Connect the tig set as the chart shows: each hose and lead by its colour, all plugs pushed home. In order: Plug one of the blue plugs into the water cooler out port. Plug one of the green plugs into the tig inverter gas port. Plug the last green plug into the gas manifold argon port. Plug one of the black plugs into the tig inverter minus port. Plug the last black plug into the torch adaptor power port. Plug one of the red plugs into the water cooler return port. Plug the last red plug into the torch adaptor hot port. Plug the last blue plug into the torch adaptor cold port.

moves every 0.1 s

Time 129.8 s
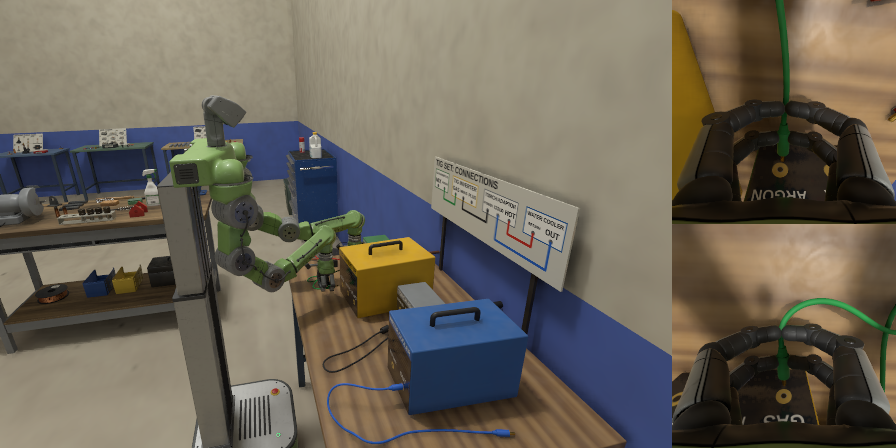C520 R487709608495600497471502596000t518490631i518505631m482511630r482487630e435660554 L519706653498600502472497596000t519508632i518493631m482488630r482512630e444648641

R505499500501500499500 L502498499500501499500
R510499501501500498500 L505498500501502498500e505502500
R511499502e504501503 L506498500e506502501
R507499501500500499500e505496503 L505499500
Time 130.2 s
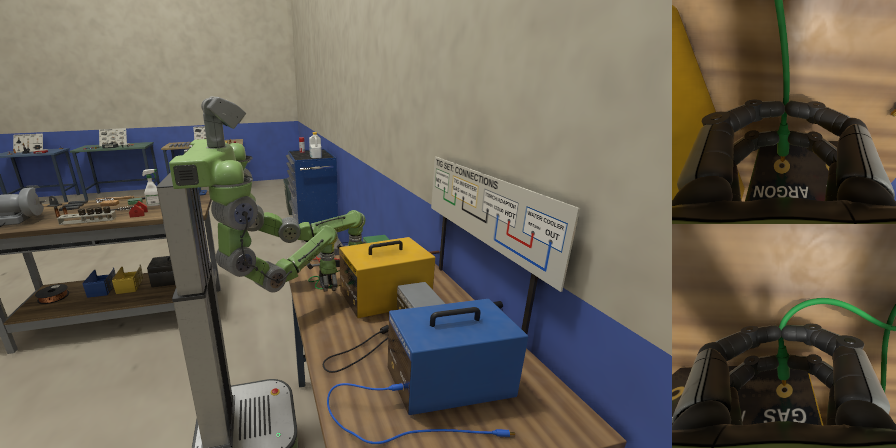C520 R490709608497600498472501596000t518490631i518505631m482511630r482487630e436661555 L521705653499600503474497596000t519508632i518493631m482488630r482512630e445649641

R504499501e503495502 L504498500
R502500500e503498502 L502500501
R503499500 L503499501
R505498501 L505499501
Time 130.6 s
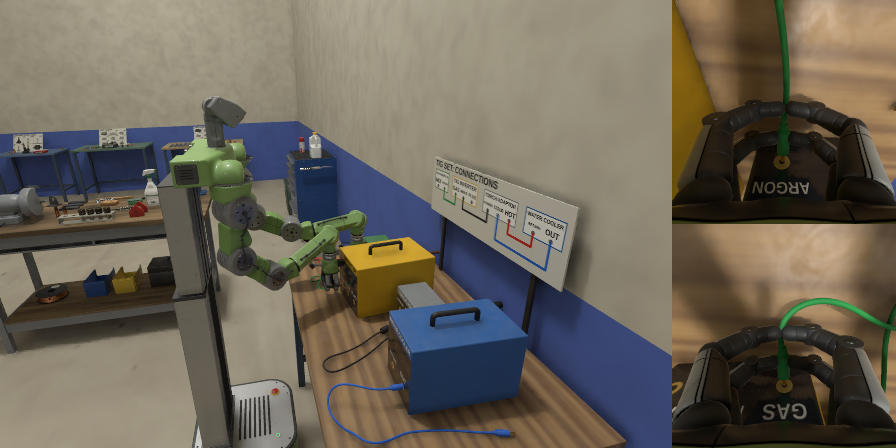C520 R492708609497600497472502596000t518490631i518505631m482511630r482487630e438660556 L523705654499600503474497596000t519508632i518493631m482488630r482512630e447647641

hold
hold
hold
R504499501 L503499500
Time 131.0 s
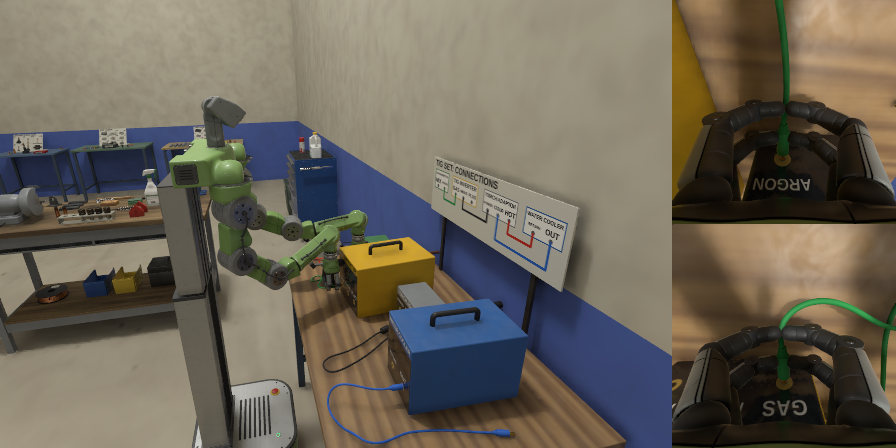C520 R493708609497600497472502596000t518490631i518505631m482510630r482487630e438659556 L524705654500600503474497596000t519508632i518493631m482488630r482512630e448647642

R507499502 L506499501
R509499503 L509499502
R510499503 L510499502
R511498502 L511499502
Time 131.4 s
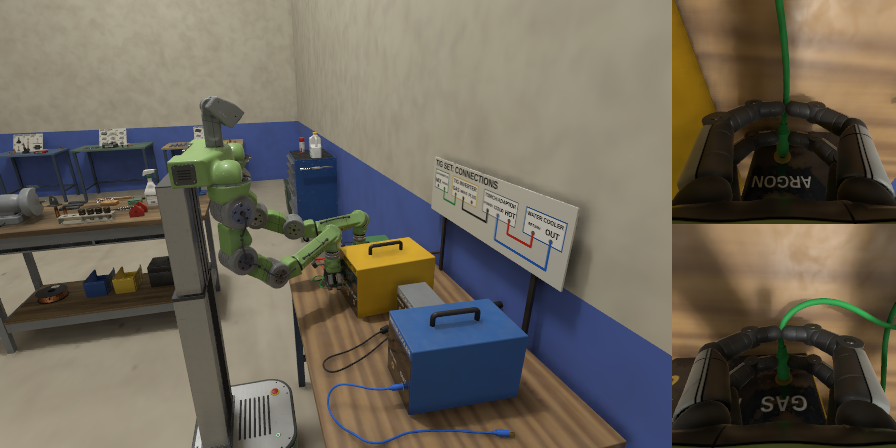C520 R495708610497600497472502596000t518490631i518505631m482510630r482487630e440659558 L526705654499600503474497597000t519508632i518493631m482488630r482512630e450645642

R512499503 L513499503
L512499503
R508500502t500522482 L510499502
R505500501 L505499501
